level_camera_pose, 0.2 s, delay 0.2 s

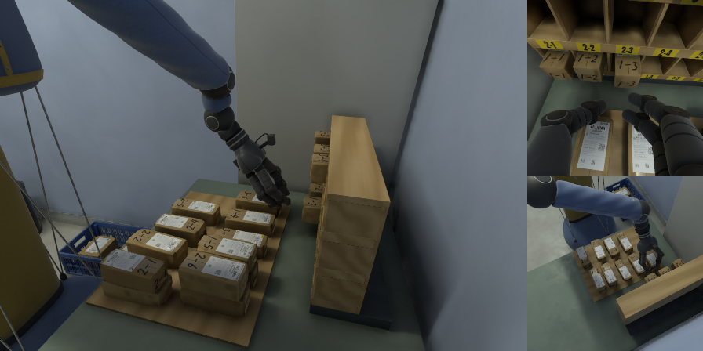R 60 406 661, 63 76 -14, -22 0 -98, 29, tips 0 -25 177, 15 30 180, -15 23 178. Base. Camera 503, 1 47 88, 100 -2 0
R515602415563576486478500402029t500500500i500500500m500500500 B500500500

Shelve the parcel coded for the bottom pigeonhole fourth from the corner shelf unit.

R496601413563576485477500403045t500490500i500503498m500510500
